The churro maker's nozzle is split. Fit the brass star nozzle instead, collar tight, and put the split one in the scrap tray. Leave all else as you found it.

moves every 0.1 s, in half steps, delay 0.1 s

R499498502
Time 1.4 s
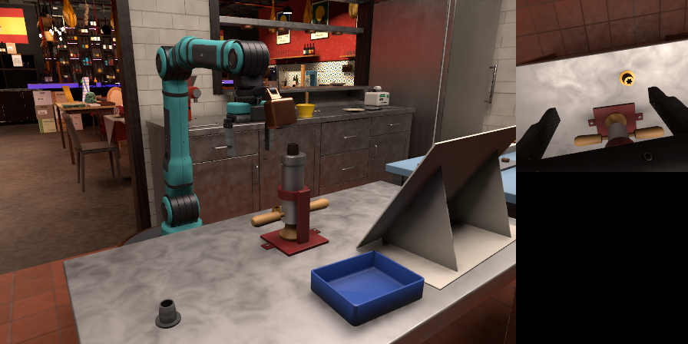C515 R493551474500600500580500560110

R501496503500518500500
R501494503500544500500
R502488504500568500500
R504480505500582500500
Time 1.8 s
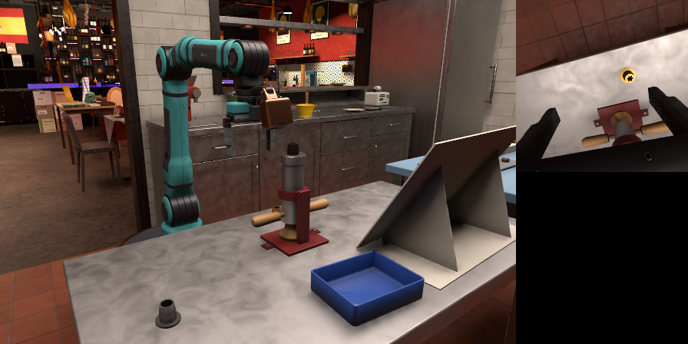C515 R493550474500600500591500540110

R505474508500590500500
R508468510498594499500
R509466512500598500500
R513462513500602500500
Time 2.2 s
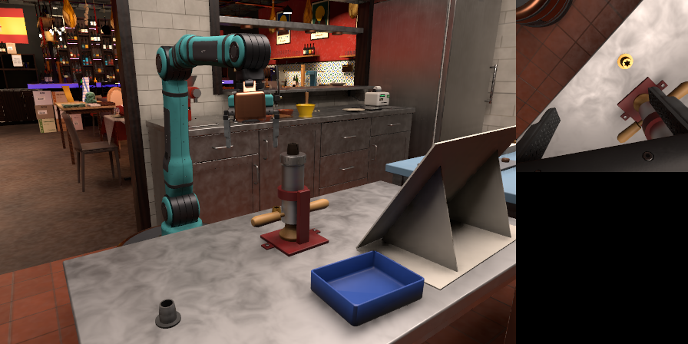C515 R495545475500600500598500483110

R515460511500604500500
R513460510499606502500
R511460509500606500500
R511464509500606500500
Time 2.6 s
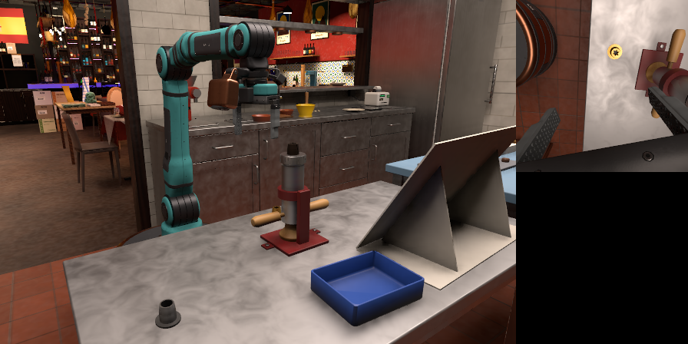C515 R497538477500600499566500425110

R509468508500604500500
R507472509502602501500
R505478508502598501500
R504484505501596498500
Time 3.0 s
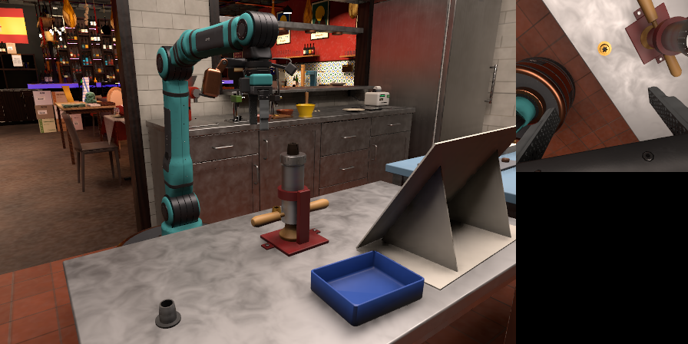C515 R499533478500600500507500400110

R502490504500592500500
R499494502500588500500
R499496502500572500500
R499498502501552498500
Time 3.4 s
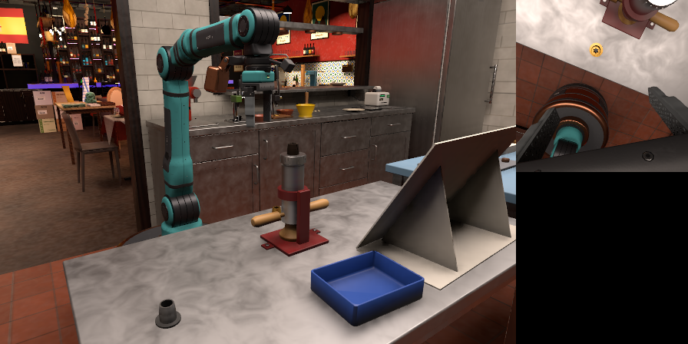C515 R499532478500600500453499412110

R499498502501530498500
hold
hold
hold
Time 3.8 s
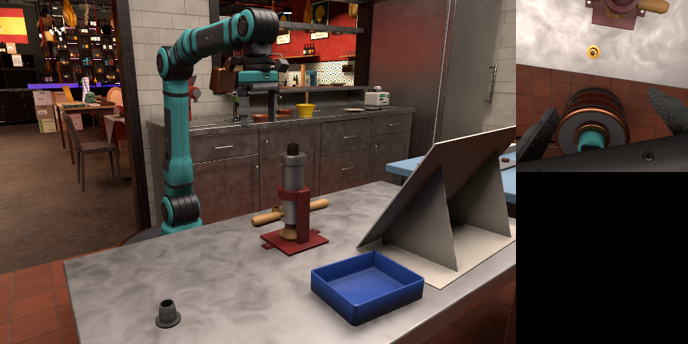C515 R499532478500600500442500419110

hold
hold
R498496503
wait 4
B504499500
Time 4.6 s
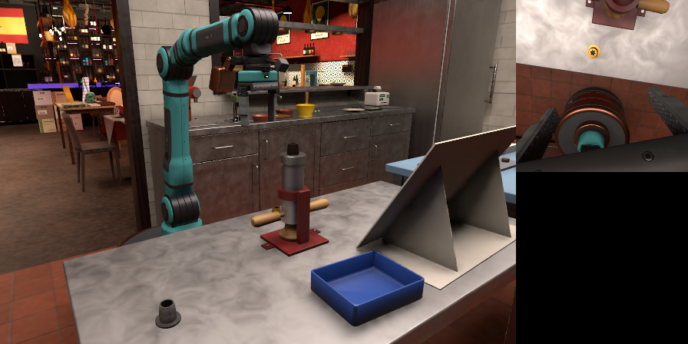C515 R499532478500600500442500419110

B516497500
R500498500 B531494500
B545492501
B553490501
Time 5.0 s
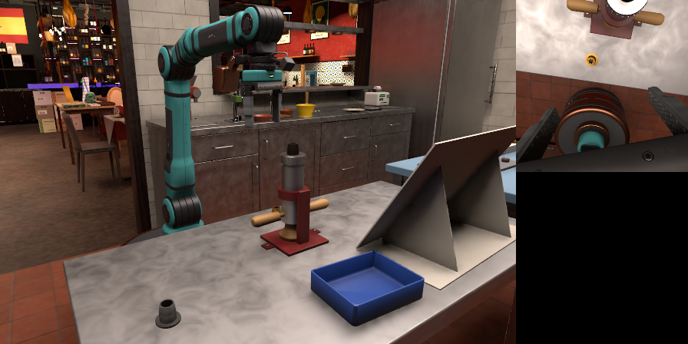C515 R505532468500600500442500419110

B557489501
B555489500
B548491500
B537493500
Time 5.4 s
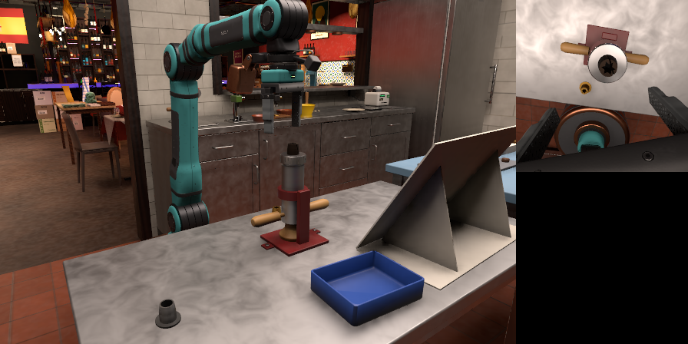C515 R515532447500600500442500419110

B523496500
hold
hold
hold
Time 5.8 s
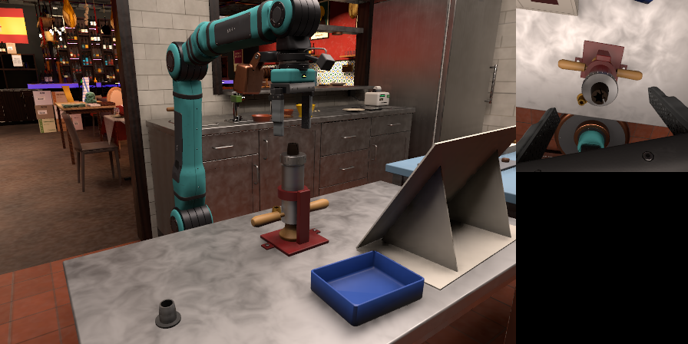C515 R518532442500600500442500419110

hold
hold
hold
hold
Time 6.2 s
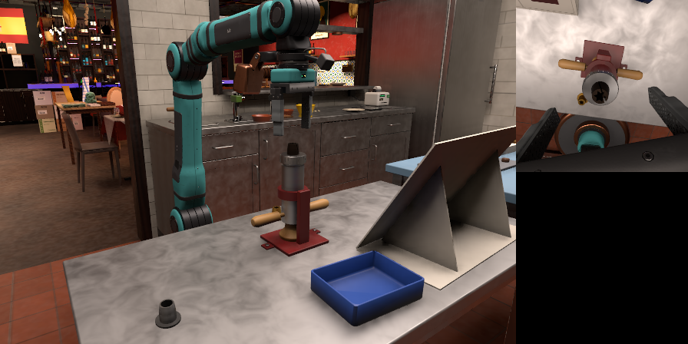C515 R518532442500600500442500419110

R498522503500500500472
R499546506
R500568504
R501572503
R499562502
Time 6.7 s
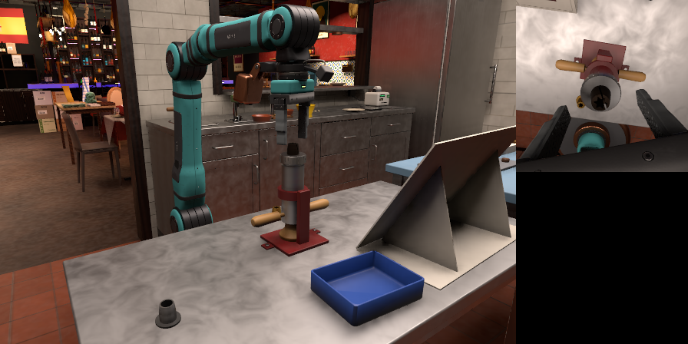C515 R518539443500600500442500419082

R499546502
R499522502
R499508502
hold
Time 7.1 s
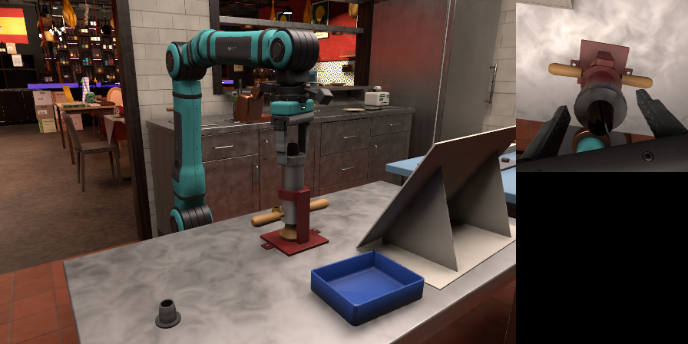C515 R518549442500600500442500419082

R499498502500500500460
R499498502500500500460
R499498502500500500460
R497498501499500502490
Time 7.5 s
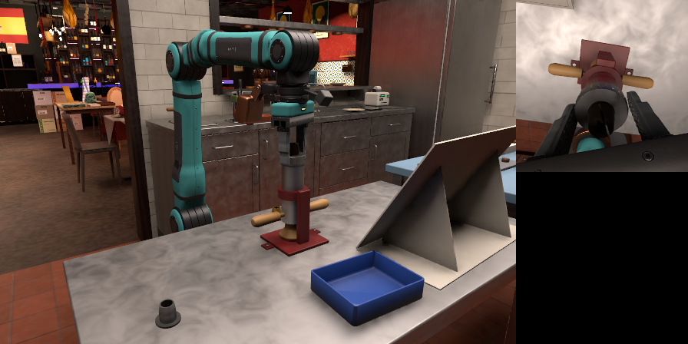C515 R518549443500600500442500419059

R497498501499500502490
R497498501499500502490
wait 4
R497496501498488499500
R497496501498474499500
R497496501498452499500
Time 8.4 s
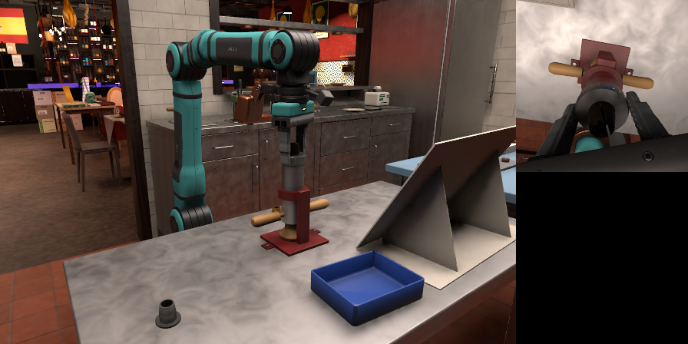C515 R518549443500600500447500415059

R497496501500434500500
R499496502500410500500
R499494502500392500500
R499496502500380500500
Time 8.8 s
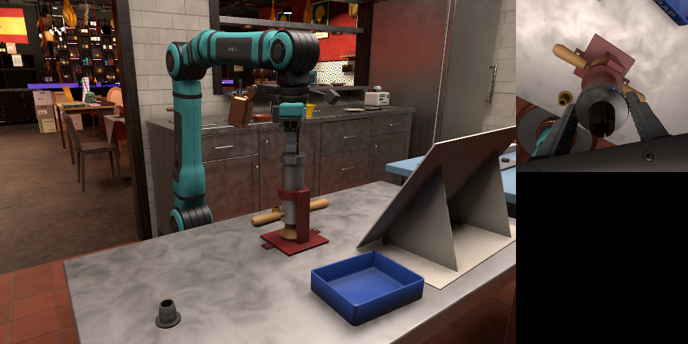C515 R518549443500600500496500400059

R499496502498378499500
R499496502498378499500
R499496502498378499500
R499496502498378499500
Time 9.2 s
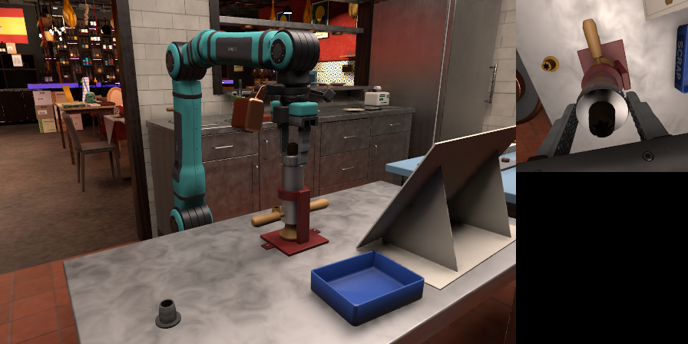C515 R518549443500600500568500426059

R499496502500378500500
R499496502500378500500
R499496502500378500500
R499496502500378500500
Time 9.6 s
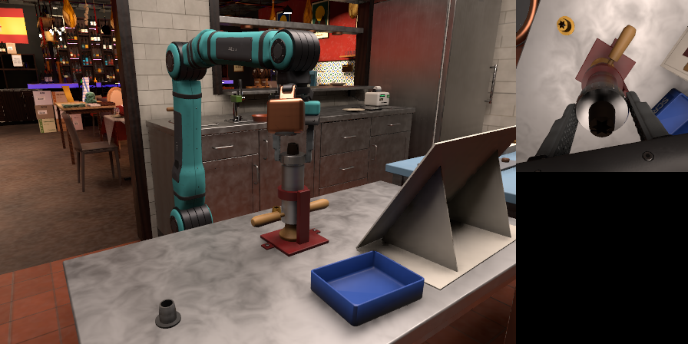C515 R518549443500600500600500495059

R499496502500378500500
R499496502500378500500
R499496502500378500500
R499496502500378500500
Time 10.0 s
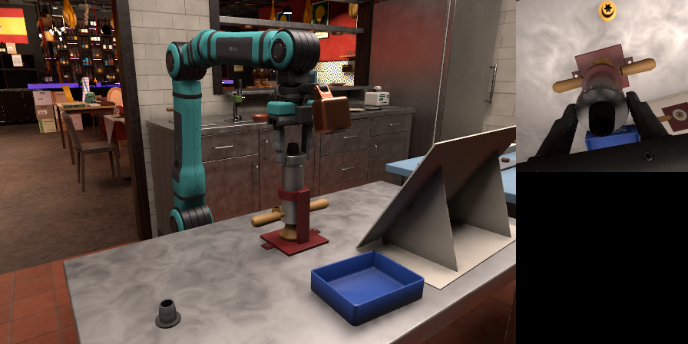C515 R517549443499600500574501567059

R499494502501378498500
R499494502501380498500
R499494502500380500500
R499494502500378500500
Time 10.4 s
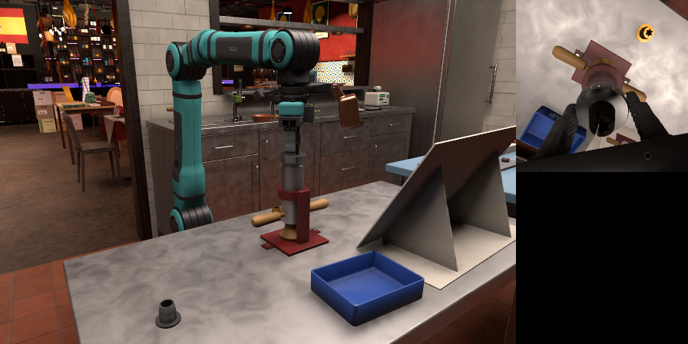C515 R518549443500600500507500600059

R501494503500378500500
R501494503500378500500
R502494501500378500500
R502494501500378500500
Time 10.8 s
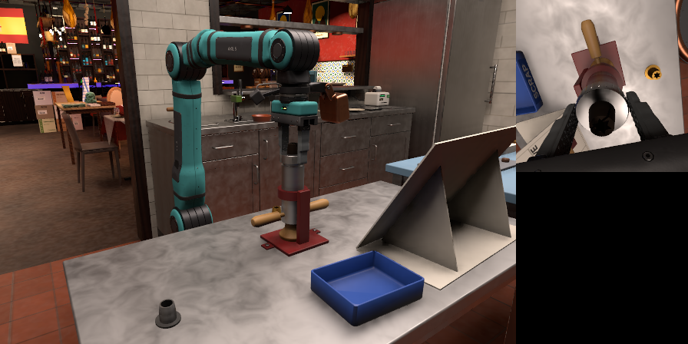C515 R518549442500600500435500576059

R502494501500378500500
R499496502500378500500
R499494502500382500500
R499494502500402500500
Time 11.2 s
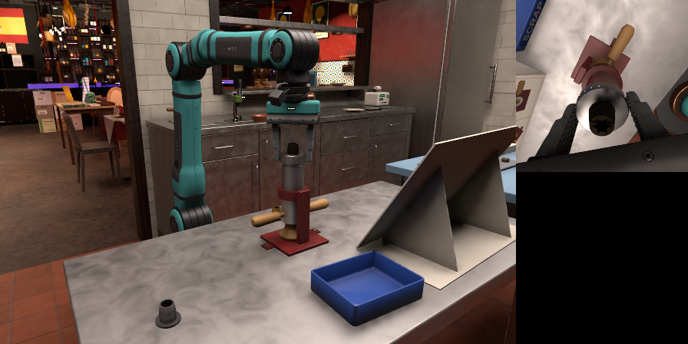C515 R518549443500600500400500509059

R501494503500428500500
R501494503500460500500
R501494503500482500515
R501496503500496500510
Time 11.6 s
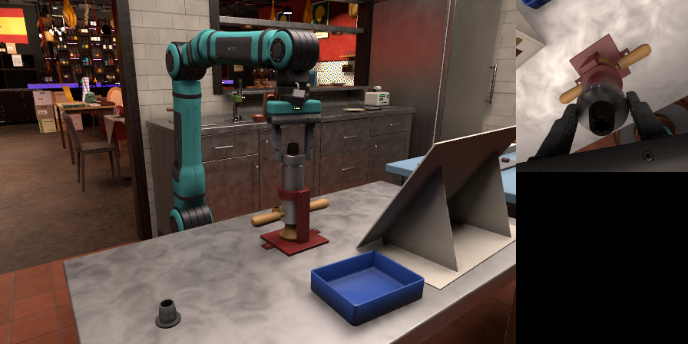C515 R518548443500600500403500475072

hold
hold
R499498502500508500500
R497496501500544500500
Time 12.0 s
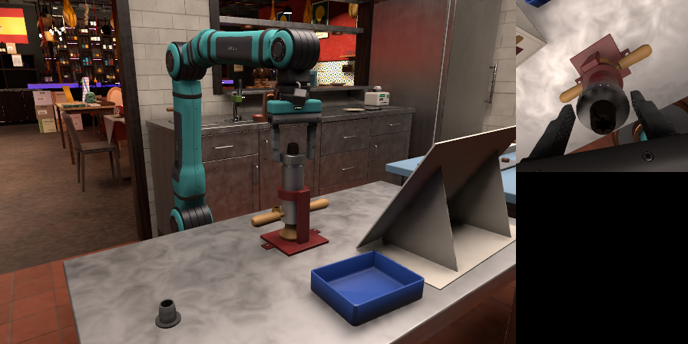C515 R518548443500600500403500476069

R497496501500584500500
R499496502500614500500
R500498500500622500500
R500498500500624500500
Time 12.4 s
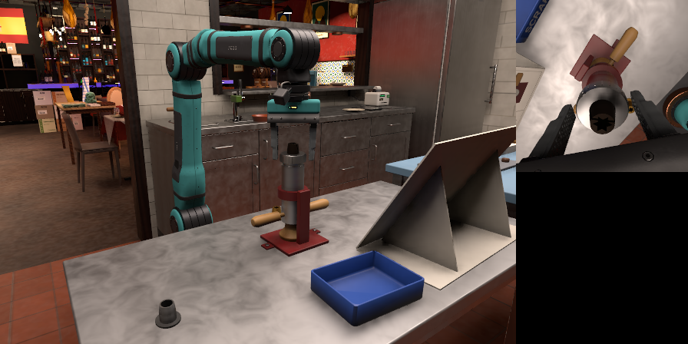C515 R518548443500600500407500537069

R499498502500624500500
R498498503498624499500
R498498503498622499500
R499498502498622499500
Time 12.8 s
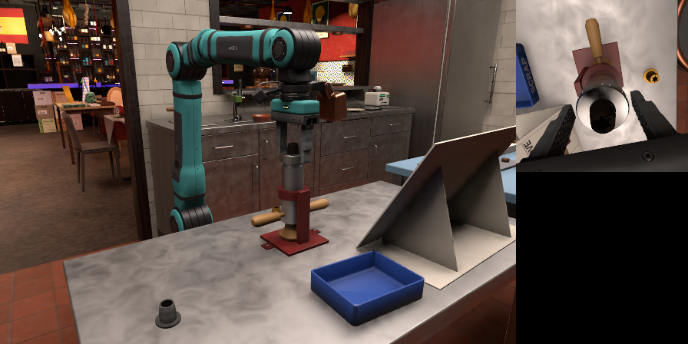C515 R518548443500600500461500592069

R500496500498622499500
R499496502498624499500
R498496503498622499500
R498498503500622500500
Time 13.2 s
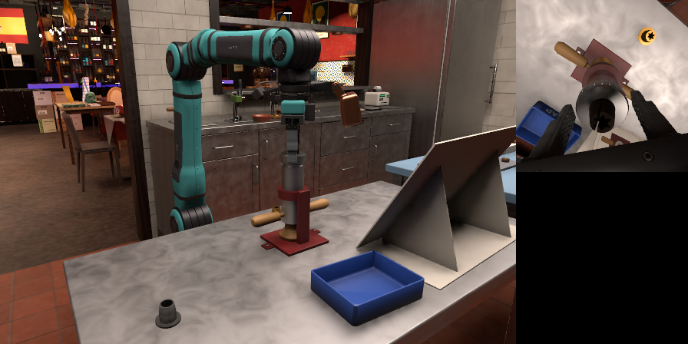C515 R518548443500600500537500593069

R499498502500622500500
R499500502500624500500
R499498502498624499500
R498498503498624499500
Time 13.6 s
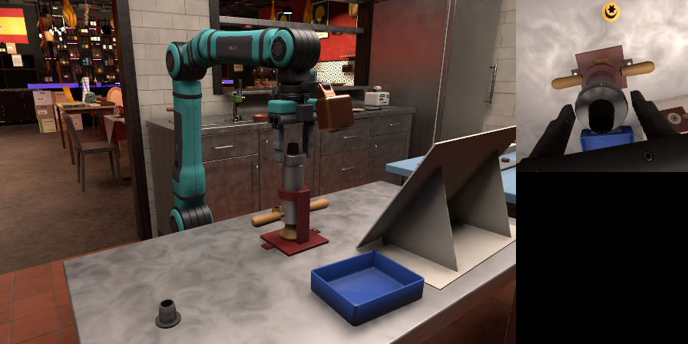C515 R518548443500600500592500539069

R499498502498622499500
R499498502500622500500
R499498502500622500500
R499498502500624500500
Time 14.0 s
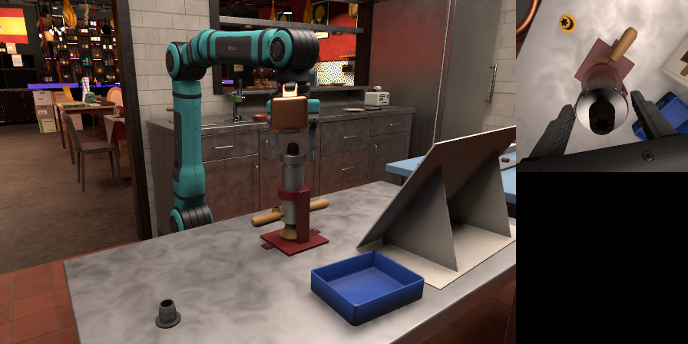C515 R518548443500600500593500463069

R499498502500624500500
R499498502500622500500
R499498502502614501500
R499498502502578501500
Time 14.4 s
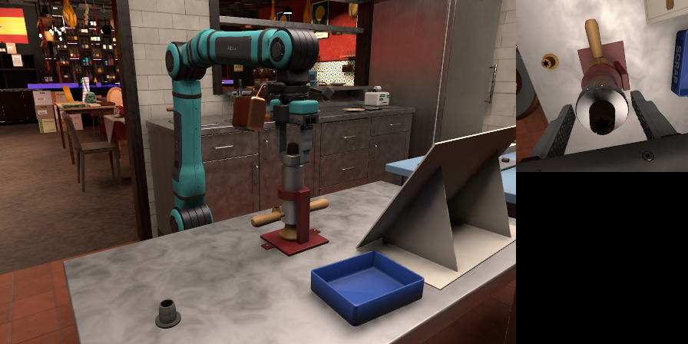C515 R518548443500600500541500409069

R500498500502538501500
hold
R499498502500500500460
R499498502500500500460
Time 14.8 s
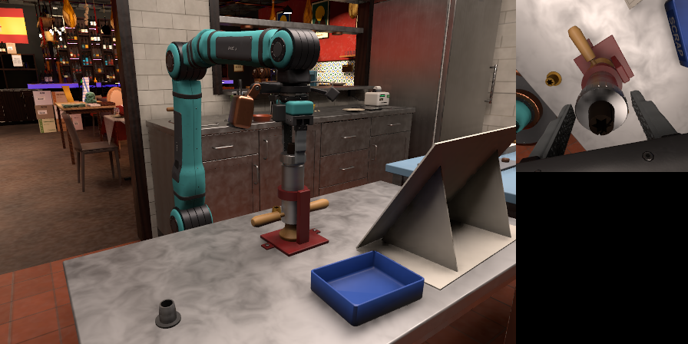C515 R518548443500600500525500403064

R499498502500500500460
R499498502500500500490
R499498502500500500490
R499498502500500500490
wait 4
R499498502500454500500
R499498502500408500500
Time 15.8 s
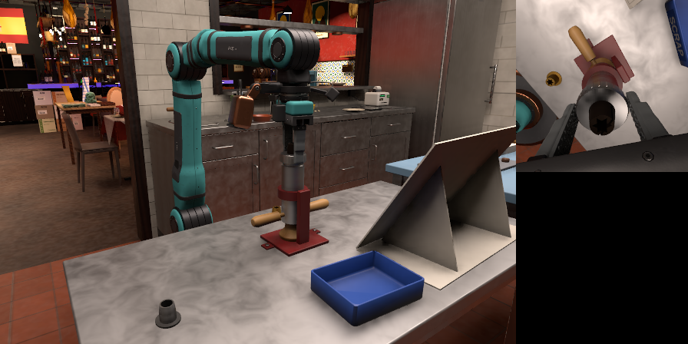C515 R518548443500600500525500403059

R498498503500376500500
R498498503498370499500
R498498503498370499500
R498498503498370499500
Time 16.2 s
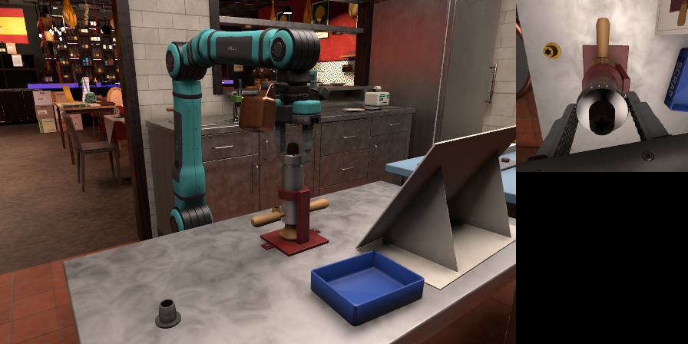C515 R518548443500600500585500447059

R498496503500372500500
R498496503500372500500
R499496502500370500500
R499496502500370500500
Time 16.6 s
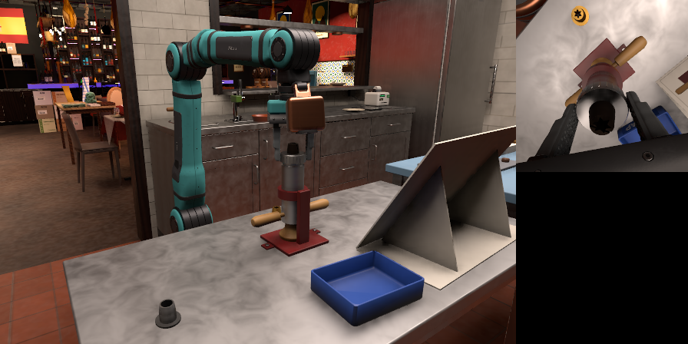C515 R518548443500600500599500516059

R499496502500370500500
R498498503500372500500
R499496502500370500500
R499496502500370500500
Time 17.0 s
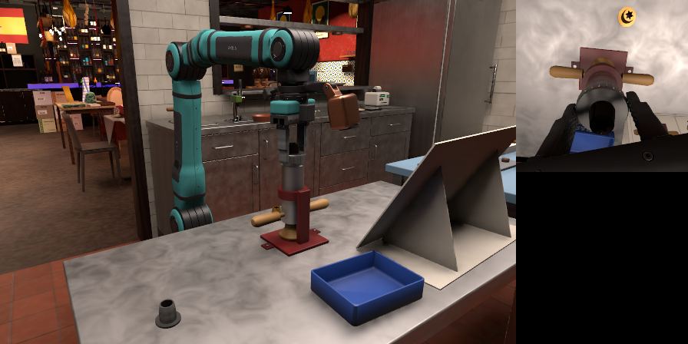C515 R517548443500600500546500589059

R501496503500370500500
R501498503500372500500
R501498503500372500500
R501498503500370500500
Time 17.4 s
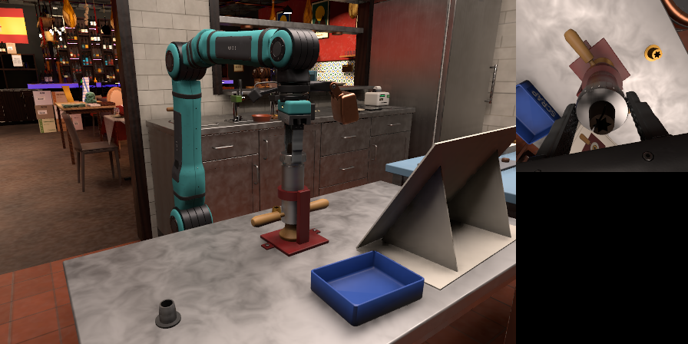C515 R518548442500600500466500594059

R501498503500370500500
R500498504500370500500
R500498504499372502500
R500498504499376502500
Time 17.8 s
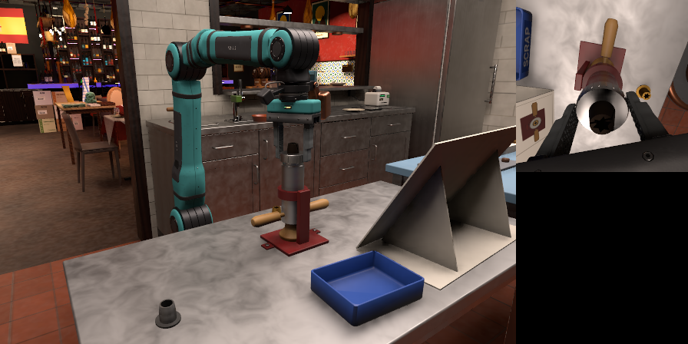C515 R518548442500600500408500539059

R500498504500396500500
R500498504502424501500
R500498504502458501500
R500498504502484501514
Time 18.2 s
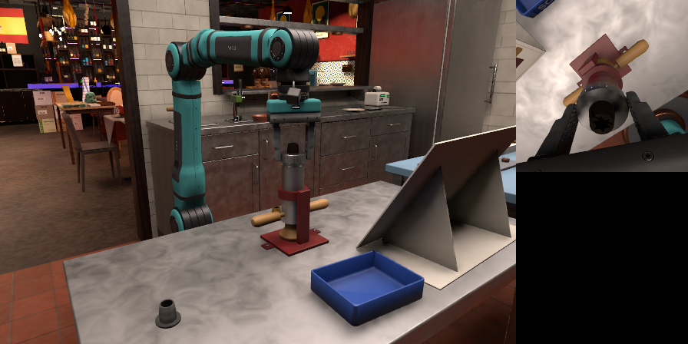C515 R518548443501600499402500479059

R500498504502496501510
hold
hold
R499498502500508500500
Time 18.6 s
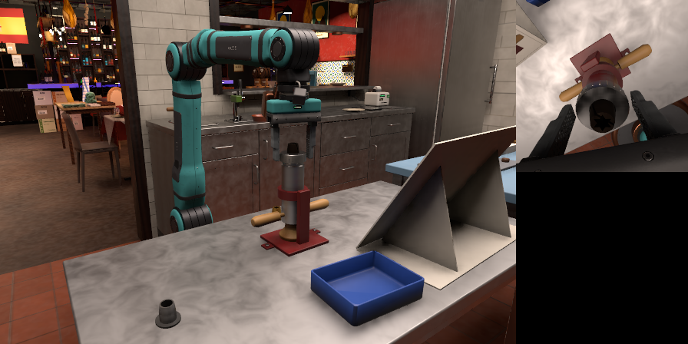C515 R518548443500600500403500474069

R499498502500546500500
R502498501500586500500
R502498501500614500500
R502498501500622500500
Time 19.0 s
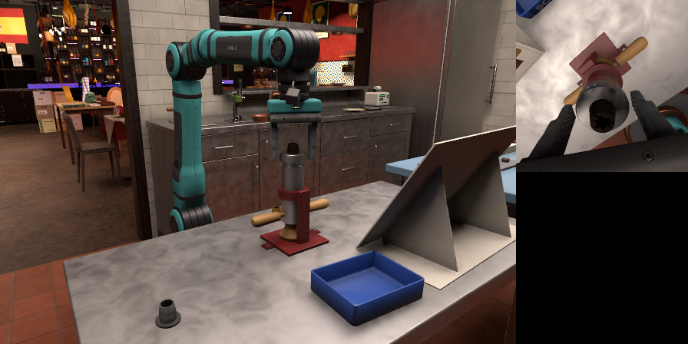C515 R518548443500600500400500508069

R499498502500624500500
R499498502500624500500
R497498501498622499500
R497498501498622499500
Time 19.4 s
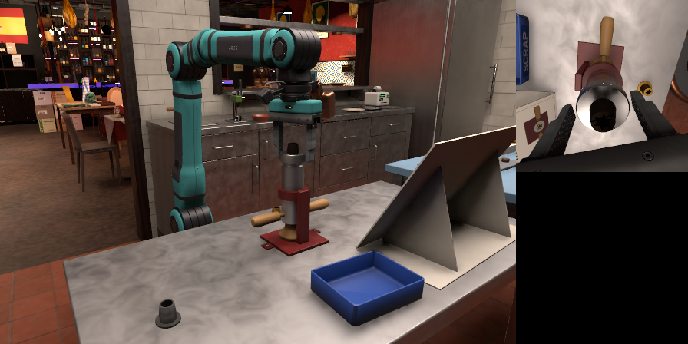C515 R518548443500600500436499576069

R496498502498622499500
R499498502500624500500
R499496502500624500500
R501496503498624499500
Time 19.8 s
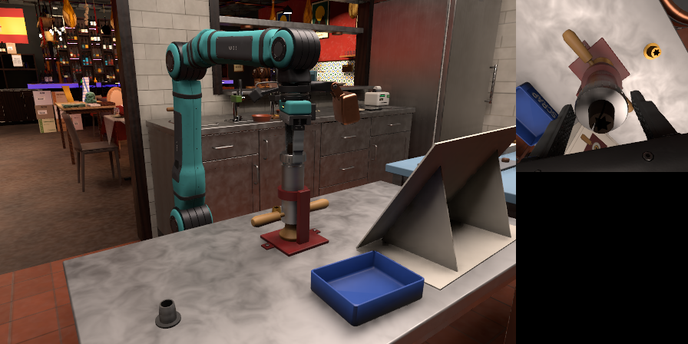C515 R518548443500600500508500600069

R498498503498622499500
R498498503498622499500
R499498502500622500500
R499498502500622500500
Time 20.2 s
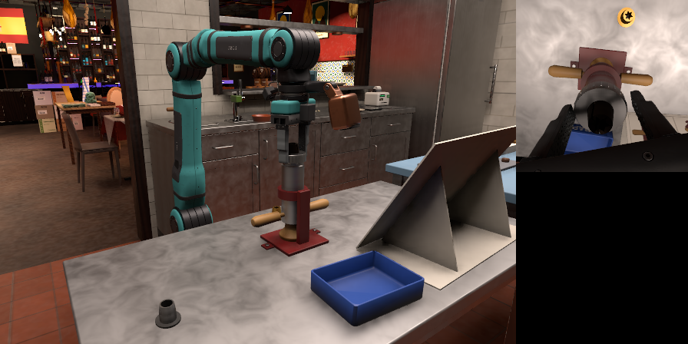C515 R518548443500600500576500565069

R499498502500624500500
R499498502499624502500
R499496502499624502500
R498498503499622502500
